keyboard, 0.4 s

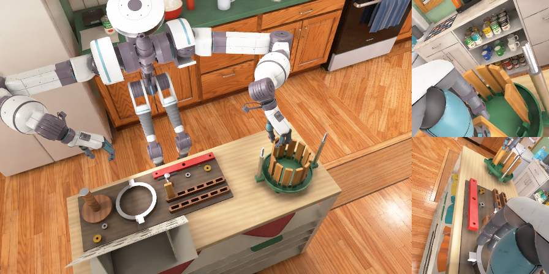R -520 1048 763, 0 100 0, 100 0 0, 60, tips 21 18 153, 30 98 155, 6 98 154. L 247 1054 808, 2 100 -1, -70 2 71, 7, tips 21 -43 153, 30 -70 155, 6 -71 155. Base. Camera 1252, -4 78 63, 100 6 0

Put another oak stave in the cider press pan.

L> d2 f2 q3 x7
